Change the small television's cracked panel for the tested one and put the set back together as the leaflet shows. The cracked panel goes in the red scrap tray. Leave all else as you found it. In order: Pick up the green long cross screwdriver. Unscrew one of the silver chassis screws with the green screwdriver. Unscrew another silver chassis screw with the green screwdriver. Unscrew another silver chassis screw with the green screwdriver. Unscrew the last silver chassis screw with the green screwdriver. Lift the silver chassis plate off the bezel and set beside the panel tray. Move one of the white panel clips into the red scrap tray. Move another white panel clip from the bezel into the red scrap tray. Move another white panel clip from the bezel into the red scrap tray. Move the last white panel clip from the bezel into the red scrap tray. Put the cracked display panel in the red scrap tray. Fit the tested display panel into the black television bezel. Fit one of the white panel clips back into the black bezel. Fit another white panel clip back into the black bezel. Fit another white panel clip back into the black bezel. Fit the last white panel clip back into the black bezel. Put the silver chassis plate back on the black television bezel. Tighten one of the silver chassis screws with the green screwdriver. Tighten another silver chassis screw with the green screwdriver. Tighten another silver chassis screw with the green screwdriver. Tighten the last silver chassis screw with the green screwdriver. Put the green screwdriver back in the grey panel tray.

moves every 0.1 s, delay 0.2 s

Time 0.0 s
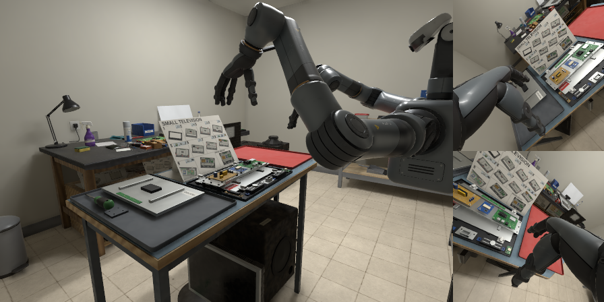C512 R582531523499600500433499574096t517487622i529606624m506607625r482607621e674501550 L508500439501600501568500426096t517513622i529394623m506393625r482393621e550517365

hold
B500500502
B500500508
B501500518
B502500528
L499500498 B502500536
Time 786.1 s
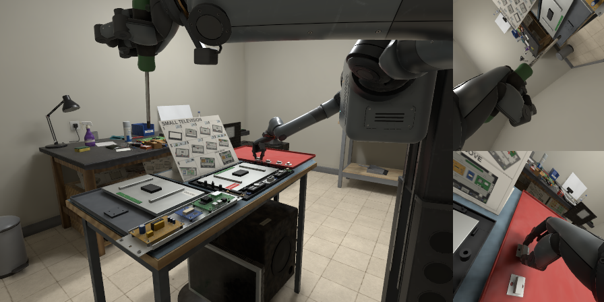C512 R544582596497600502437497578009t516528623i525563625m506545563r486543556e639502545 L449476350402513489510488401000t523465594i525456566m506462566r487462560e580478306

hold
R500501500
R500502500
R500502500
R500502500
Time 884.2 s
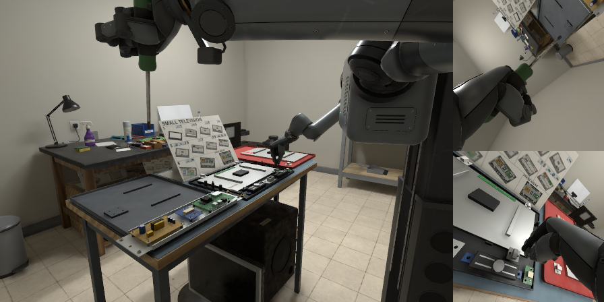C512 R559574537499600501433498574000t514544622i524549624m506545564r486543556e656491539 L450476348402513488511488401000t523464594i525456566m506462565r487462560e581480305

hold
R501500500500499500500
R502499502500496500500t505512495i499487493m500500501r500500501
R504499506500492500500t504498499i500501498m500499505r500499505
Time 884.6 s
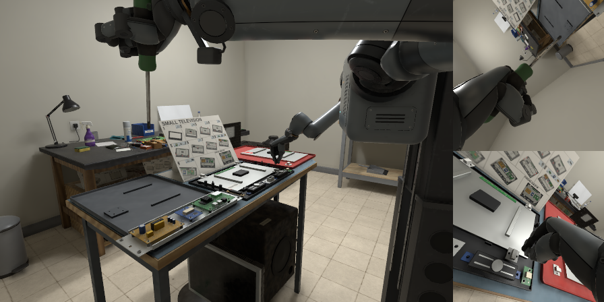C512 R559573537499600501432498573000t514545622i524549624m506545564r486543556e656489539 L450476348402513488511488401000t523464594i525456566m506462565r487462560e581480305

R506499509500487500500t503483501i502517501m500499508r500500507
R508499511500483500500t502479501i502520501m500501507r500498508
R509499513500482500500t501482502m500500506r500498506
R508498513499482500500m500500504e512490490
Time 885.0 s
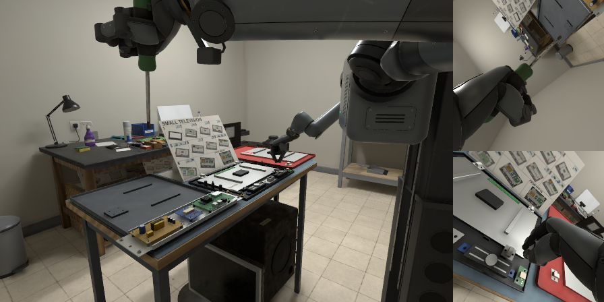C512 R561573540499600501421498561000t516537622i524557624m506544569r487542562e659484538 L450476348402513488511488401000t523464594i525456566m506462565r487462560e581480305

R508498513499482500500i500502500m500499503e510491492
R508498513500482500500r500500501e508493493
R508498514500482500500e509498493
R508498514500482500500e508502493
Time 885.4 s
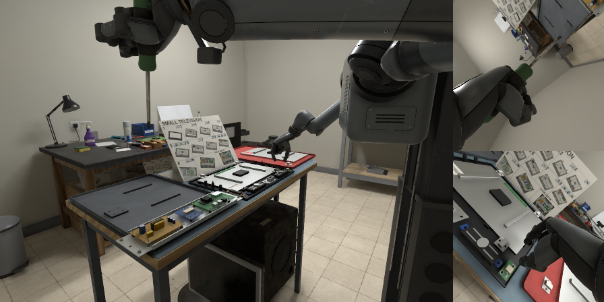C512 R564572545499600500407499537017t516523624i526570625m506544574r487540566e664479534 L450475348402513488511488401000t523464594i525456566m506462565r487462560e581480305

R509498514500482500500e507503494
R509499513500482499500e502501498
R509500513500481499500e499499501
R510502515500481500500e497504502
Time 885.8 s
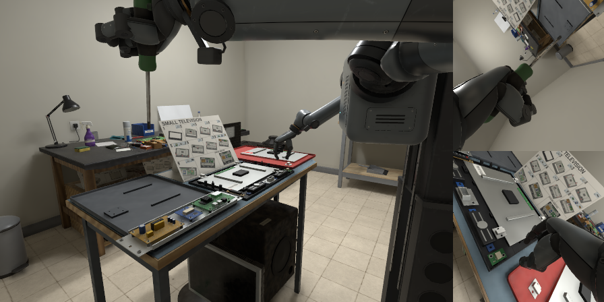C512 R568571551499600499401499511017t516523624i526570625m506544575r487540567e667479531 L450476348402513488511488401000t523464594i525456566m506462565r487462560e581480305

R509503515500482501500e499514501
R508503515500482500500e501524499
R509503514500481500500e499530499
R509505514499481500500e496529500
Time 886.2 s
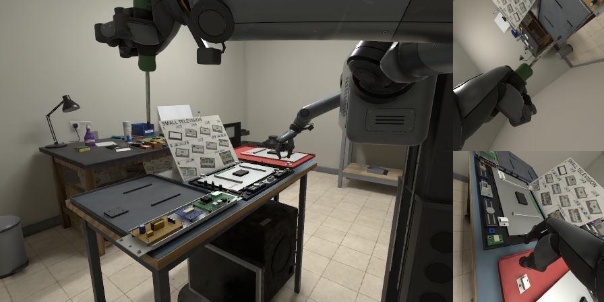C512 R572572558498600499401498484017t516523624i526570625m506544575r487540567e667481532 L450476348402513488511488401000t523464594i525456566m506462565r487462560e581480305

R510506514499482500500
R510505515500482501500
R510504515500482500500
R510504515500482500500
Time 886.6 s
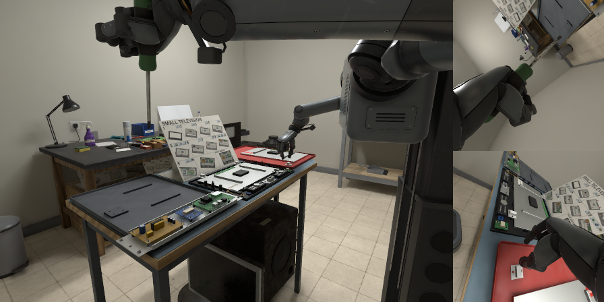C512 R576574564498600498410497457017t516523624i526570625m506544575r487540567e666493532 L450476349402513488511488401000t523464594i525456566m506462565r487462560e581479305

R508504513500484500500
R505506510500487500500
R503508506500492500500
R502509502
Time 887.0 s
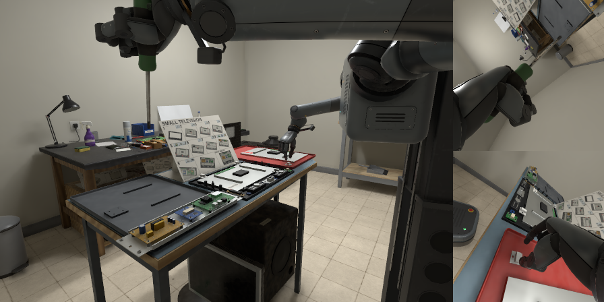C512 R579576570497600497424496436017t516523624i526570625m506544575r487540567e660498535 L450476349402513488511488401000t523464594i525456566m506462565r487462560e581479305

R501509500
R500509500e498501502
R500509501
R499507501
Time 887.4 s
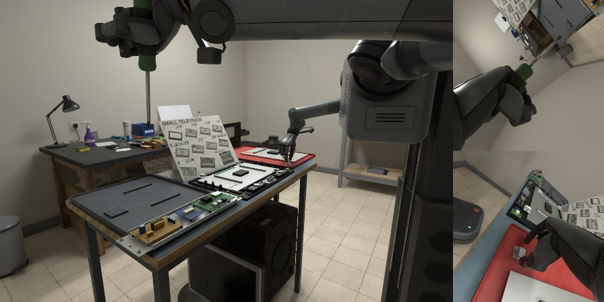C512 R580580571498600497427496432017t516523624i526570625m506544575r487540567e658501536 L450476348402513488511488401000t523464594i525456566m506462565r487462560e581479305

R499506500
R500506500
hold
R500502499
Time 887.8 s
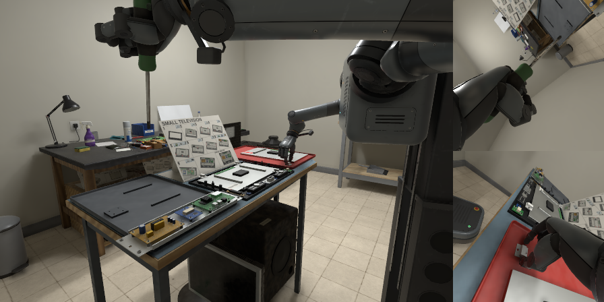C512 R580583571498600497427496432017t516523624i526570625m506544575r487540567e656502537 L450476349402513488511488401000t523464594i525456566m506462565r487462560e581480305

hold
hold
Rt501501499
hold
hold
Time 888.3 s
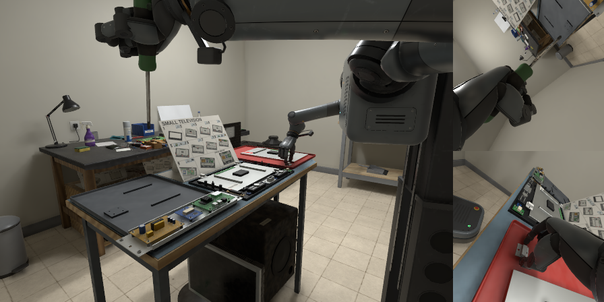C512 R580583571498600498427497432018t516522624i526570625m506544575r487540567e656502537 L450476348402513488511488401000t523465594i525456566m506462565r487462560e581480305

R501501500
R502501499
hold
Rt502501500
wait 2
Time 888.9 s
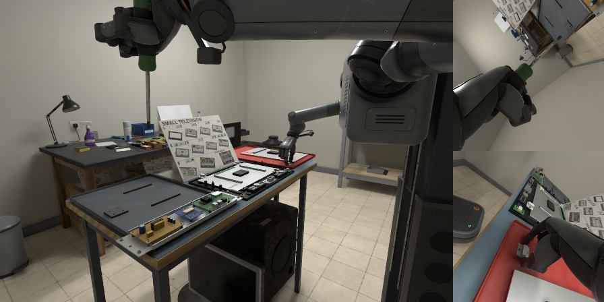C512 R580584571498600497427497432018t516523623i526570625m506544575r487540567e657502537 L450476348402513488511488401000t523465594i525456566m506462565r487462560e581480305

Rt501504500i500495500
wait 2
Rt501504500i500495500
Rt501504500i500495500
Ri500495500
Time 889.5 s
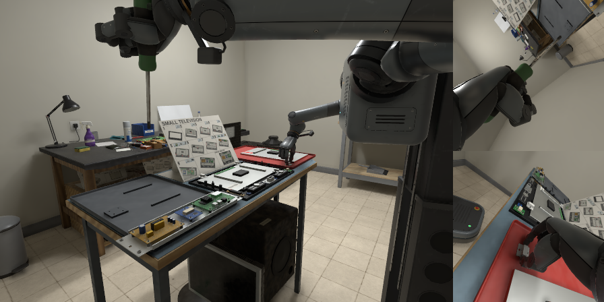C512 R580584571498600498427497432014t516524623i525565625m506544575r487540567e657502537 L450476348402513488511488401000t523465594i525456566m506462565r487462560e581480305

Rt501502500i500499500
Rt501505499i500497499r500500499
Rt501509498i499493497m500500497r500500497
Rt501511498i499491497
Rm500500497r500500497
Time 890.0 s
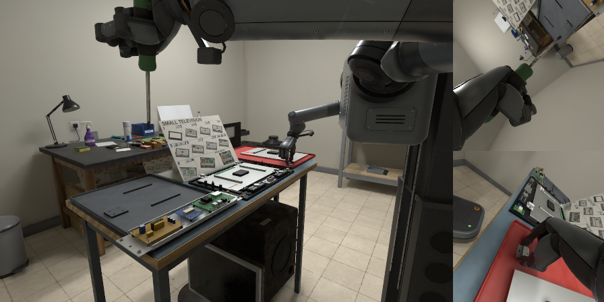C512 R580584571498600498427497432012t516524624i525562625m506544575r487540567e657502537 L450476348402513488511488401000t523465594i525456566m506462565r487462560e581480305

Rm500500497r500500497
Rt502510498m500500497r500500497
Rm500500497r500500497
hold
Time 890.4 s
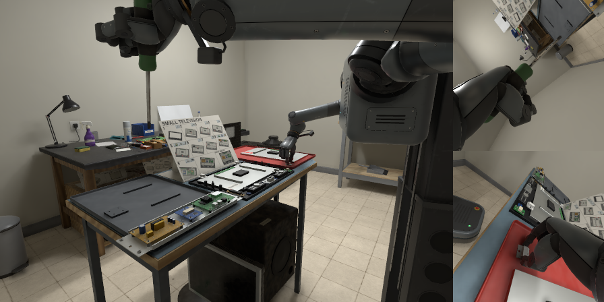C512 R580584571498600497427497432010t516525624i525560624m506544571r487540563e657502537 L450476348402513488511488401000t523465594i525456566m506462565r487462560e581480305

Rm500500497r500500497
hold
R500500500
R500498500m500500497r500501499
R500496500
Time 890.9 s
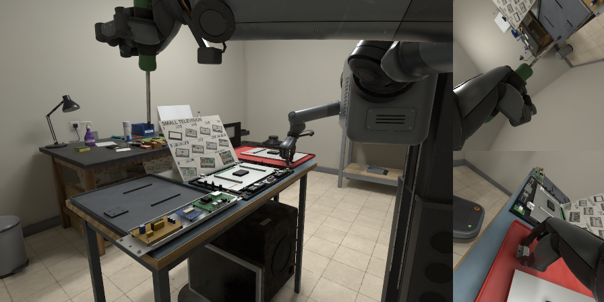C512 R580584571498600497427497432010t516525624i525560624m506544567r487540559e657502537 L450476348402513488511488401000t523465594i525456566m506462565r487462560e581480305

R499493500
R499492500m500501499r500501499
R499491500
R498490498500502500500
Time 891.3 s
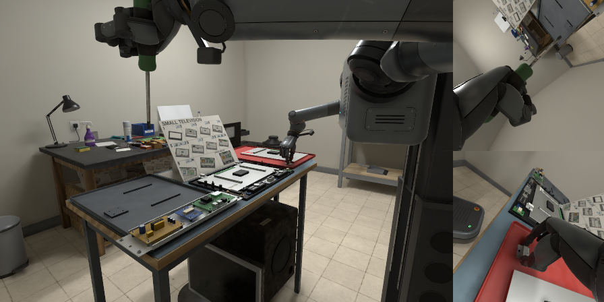C512 R580582571498600497427497432010t516526623i525561625m506544564r487541558e657501536 L450476348402513488511488401000t523465594i525456566m506462565r487462560e581480305

R495488496500505500500
R491486493500507500500
R488483490500509500500e507488498
R484485487500511500500e507486498
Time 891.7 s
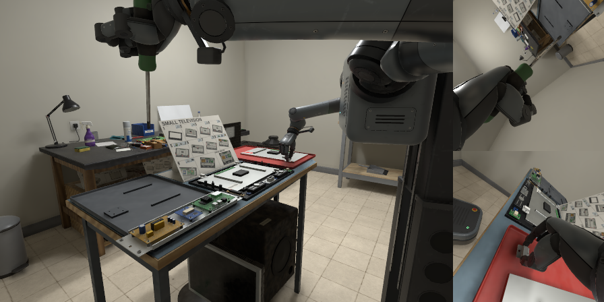C512 R579578570498600497424496435011t516526623i525561625m506545563r487542557e659499536 L450476349402513488511488401000t523465594i525456566m506462565r487462560e581480305

R481491482500514499500
R479496479500517499500
R477498477500518499500
R477500475500518499500
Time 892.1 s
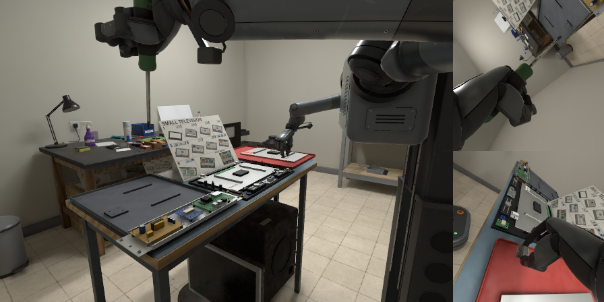C512 R572572564498600498414498449010t516526623i525561625m506545563r487542557e662494535 L450476348402513488511488401000t523465594i525456566m506462565r487462560e581480305

R477500475500518499500
R477500475500518499500e493489505
R477500474499518499500e494499504
R477500474499518499500e496511502
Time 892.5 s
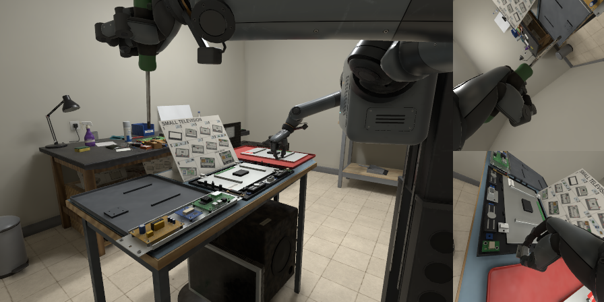C512 R562571554500600498403500474010t516526623i525561625m506545563r487542557e661486537 L450476348402513488511488401000t523465594i525456566m506462565r487462560e581480305

R477500475500517499500
R476499475500518499500
R476501474500519499500
R475500472500518498500
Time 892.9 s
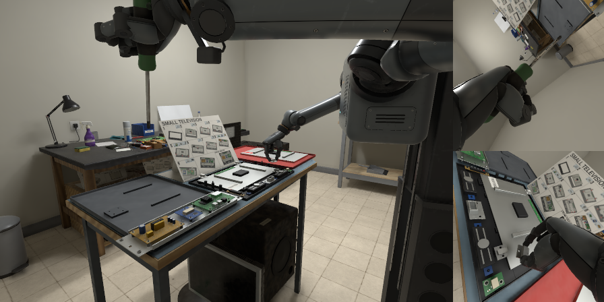C512 R552571542502600497400502500010t516526623i525560625m506545563r487542557e658490538 L450475348402513488511488401000t523465594i525456566m506462565r487462560e581479305

R476498469500518498500
R476498467500518498500
R476500465500518498500
R476501463500517497500
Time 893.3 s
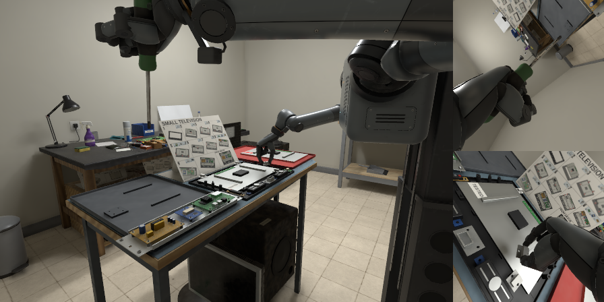C512 R542571530504600496404505528010t516526623i525560625m506545563r487542557e652510537 L450476349402513488511488401000t523465594i525456566m506462565r487462560e581479305

R476500463500517497500
R476500463500518497500
R477502462500517496500
R477502461500517496500e446525483
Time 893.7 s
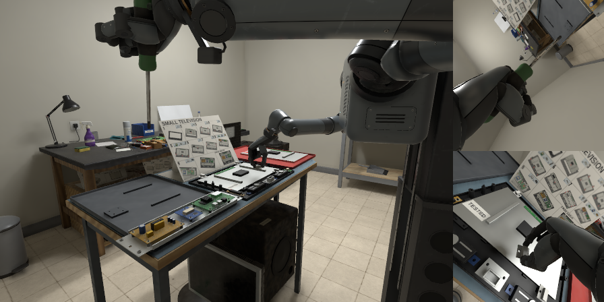C512 R531571514507600494415509552010t516526623i525560625m506545563r487542557e634528533 L450476348402513488511488401000t523465594i525456566m506462565r487462560e581479305

R478501461500517497500t503510498r500501499e446519481
R481501465500515497500e454516477
R485503469500511498500
R488505474500506499500
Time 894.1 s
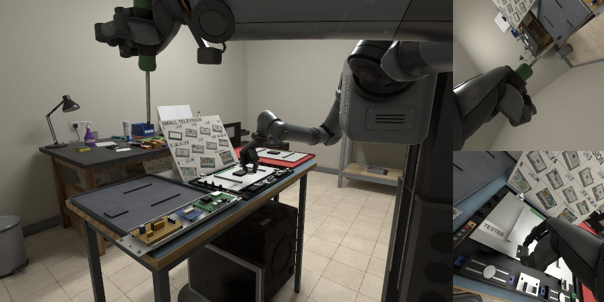C512 R521572497510599492433513573010t516526623i525561625m506545563r487542557e611540525 L450476348402513488511488401000t523465594i525456566m506462565r487462560e581480305

R492507479
R495507485
R498507490
R499507494
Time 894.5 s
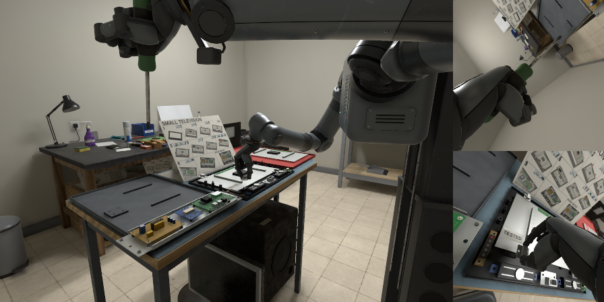C512 R516574485511599491441514580010t516526623i525561625m506545563r486543556e600545516 L450476348402513488511488401000t523465594i525456566m506462565r487462560e581480305

R500507498
R500506500
R501504501
hold
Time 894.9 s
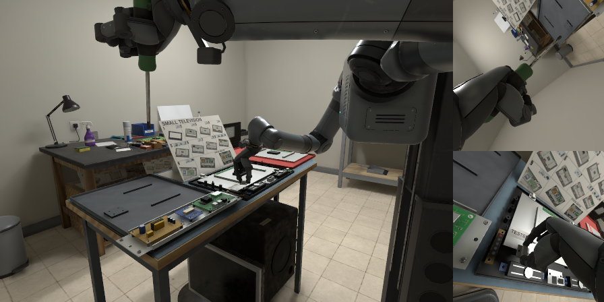C512 R515577482511599491441514580010t516526623i525561625m506545563r486543556e599545514 L450476348402513488511488401000t523465594i525456566m506462565r487462560e581480305

hold
R500500500
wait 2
R500501500
R500502500500499501500
R501502500500498501500
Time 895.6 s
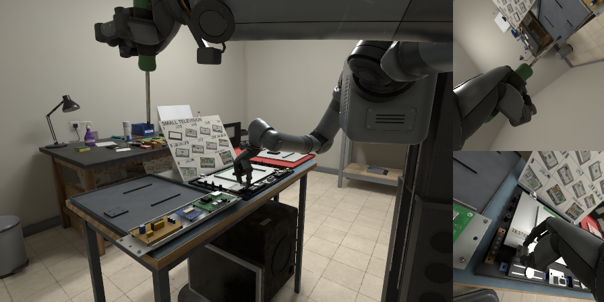C512 R515578482511599491441514580010t516526623i525561625m506545563r486543556e599546514 L450476348402513488511488401000t523465594i525456566m506462565r487462560e581480305

R501501500
R500501500500499500500
R500501500
R500502500
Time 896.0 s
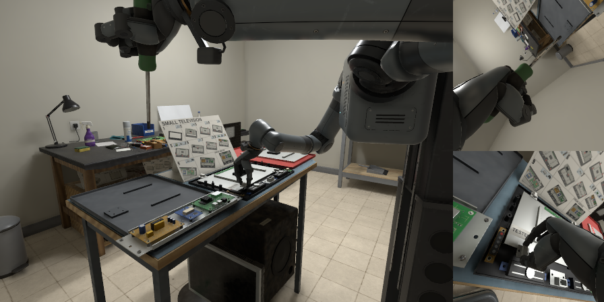C512 R515579482510599491440514578010t516526623i525561625m506545563r486543556e600546515 L450476348402513488511488401000t523465594i525456566m506462565r487462560e581480305

R500502500
R500502501
R500502501
R501502501
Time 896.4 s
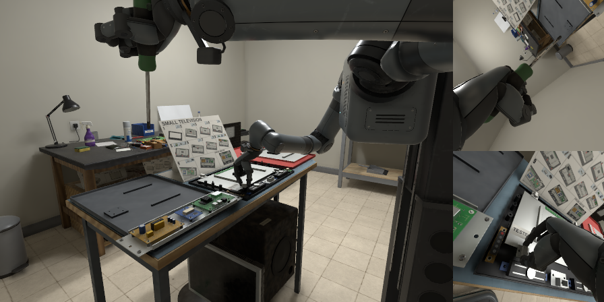C512 R515580482511599491439514578010t516526623i525561625m506545563r486543556e600546515 L450476348402513488511488401000t523465594i525456566m506462565r487462560e581480305

R501502500
hold
hold
Rt501505499i500496499
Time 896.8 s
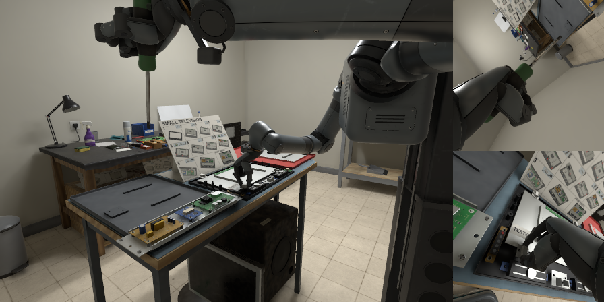C512 R515580482510599491439513578010t517526623i525561625m506545563r486543556e601546515 L450476348402513488511488401000t523465594i525456566m506462565r487462560e581480305

R500500500t500499500i500499500
Ri500501500
R500499500t500498500i500501500
R501497500t500497500i500502500
R501496500t500496500i500503500
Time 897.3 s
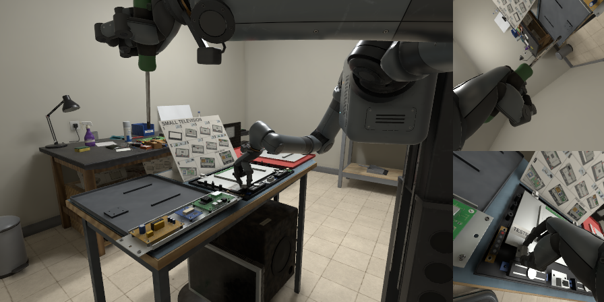C512 R515580482511599491439514578011t517526623i525562625m506545563r486543556e600546515 L450476348402513488511488401000t523465594i525456566m506462565r487462560e581480305

R500496500t500495500i500504499
R500497500t500498500i500505500m500499503r500499503
R500497500501500501500t500501500m500499507r500498506
R501498499502500502500m500498507r500498508
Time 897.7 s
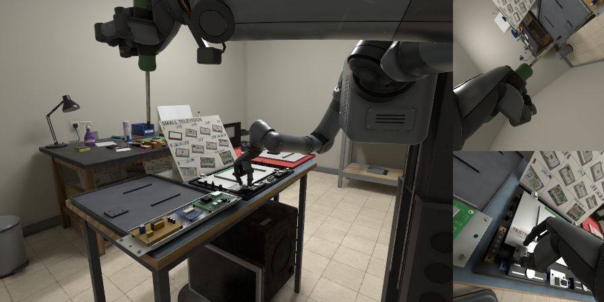C512 R515579482511599491439514578016t517522623i525565625m506545563r486543556e600546515 L450476348402513488511488401000t523465594i525456566m506462565r487462560e581480305

R501498498503500503500i500501500m500500507r500498506
R502498498503500504500i500501500m500500505r500500505e501498504
R502498498503500505500r500500503
R501497499504500505500m500500502
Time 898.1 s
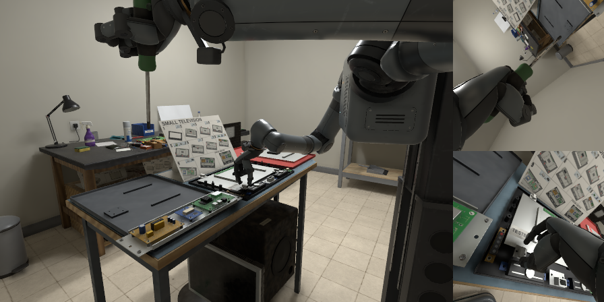C512 R515578482508599494439510579017t517523623i525568625m506543571r487540563e600546515 L450476348402513488511488401000t523465594i525456566m506462565r487462560e581480305

R501497498504500504500
R501497498503500504500
R501499499502500503500
hold
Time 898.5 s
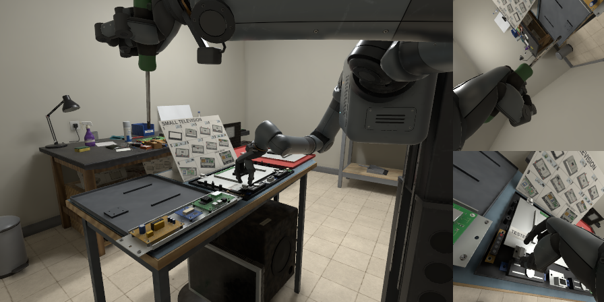C512 R516577481501600499439501579017t517523623i526569625m506543574r487540566e601545516 L450476348402513488511488401000t523465594i525456566m506462565r487462560e581480305

hold
hold
Rt500505500i499495500
hold
Ri499495500
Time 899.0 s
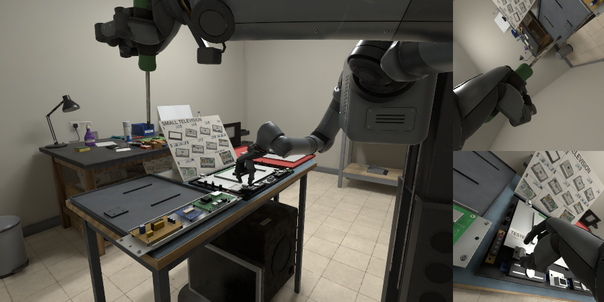C512 R516577481498600501439498579017t517523623i526569625m506543575r487540566e602545516 L450476348402513488511488401000t523464594i525456566m506462565r487462560e581480305

Rt500504500i499494500
Ri499495500
Rt500503500i499494500
Rt500504500i499494500
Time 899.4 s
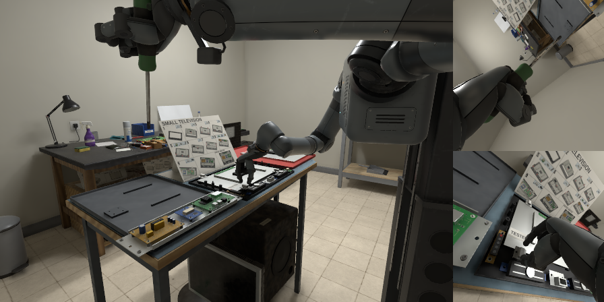C512 R516577481498600501439498579009t517528623i525563625m506543575r487540566e602545516 L450476348402513488511488401000t523464594i525456566m506462565r487462560e581480305

Rt500504500i499494500
Rt500504500i499494499
Rt500504500i499494499
Rt500504500
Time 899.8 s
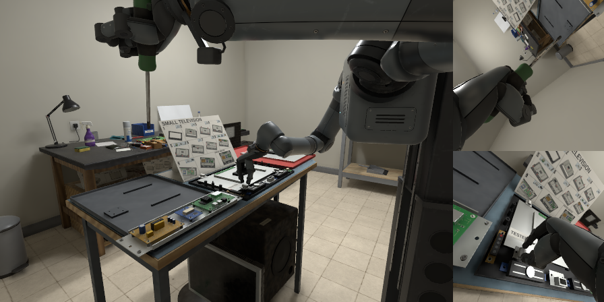C512 R516577481498600501439498579001t517532623i524556625m506543575r487540566e602545516 L450476348402513488511488401000t523464594i525456566m506462565r487462560e581480305

Rt500504500i500498500
Rt500504500
Rt500504500
Rt500505500
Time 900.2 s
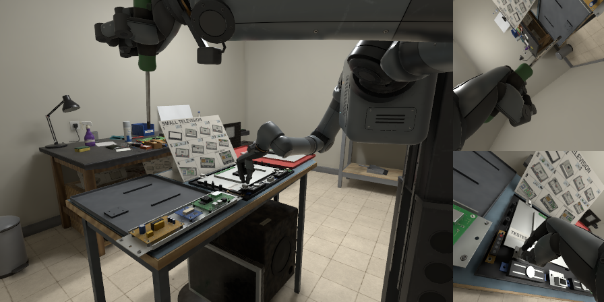C512 R516577481498600501439498579000t517537623i524551625m506544575r487540566e602545516 L450476348402513488511488401000t523464594i525456566m506462565r487462560e581480305

Rt501503499i500496499
Rt501509497i499489496m500500498r500500498
R500501500t502516494i499482493m500500497r500500497
R500502500t502519492i498480490
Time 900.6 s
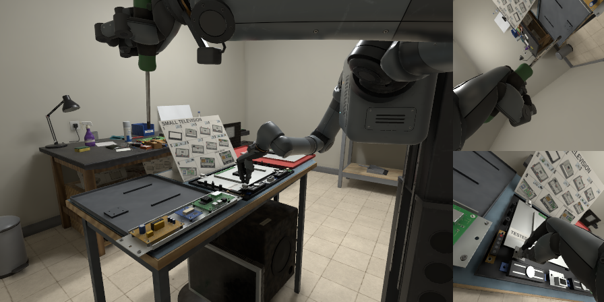C512 R516577481498600501439498579000t517540624i524552625m506543575r487540566e602545516 L450476348402513488511488401000t523464594i525456566m506462565r487462560e581480305

R500502499m500500497r500500497
R500502499t504515494i499486493m500500497r500500497
R500502500t505518493i499483491m500500497
R500502500m500500497r500500497
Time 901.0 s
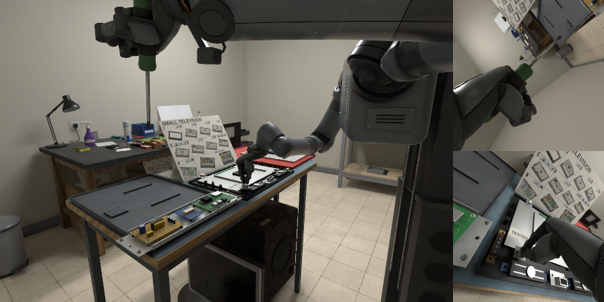C512 R516577481498600501439498579000t514542623i524548624m506544571r487540563e602545516 L450476348402513488511488401000t523464594i525456566m506462565r487462560e581480305

R500502501m500500497
R500503501m500500497r500501497
R500503501m500500497
R500504500r500501498
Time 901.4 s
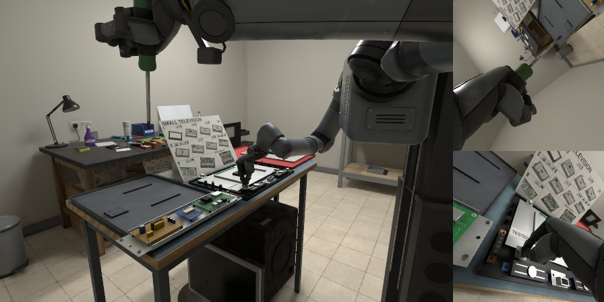C512 R516578481498600501438498579000t514543622i524548624m506544568r487540560e602545516 L450476348402513488511488401000t523464594i525456566m506462565r487462560e581480305

R500505500m500501498r500501499
Rr500501499
R500505501m500501499r500501499
R500506501
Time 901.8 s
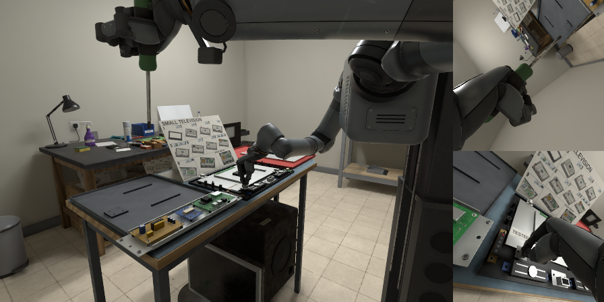C512 R516578480498600501438498579000t513543622i524548624m506544564r487542557e602545516 L450475348402513488511488401000t523464594i525456566m506462565r487462560e581480305

R500507501
hold
hold
R500507502
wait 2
R500505502i499484492
R500503503
R500501503
R501498502
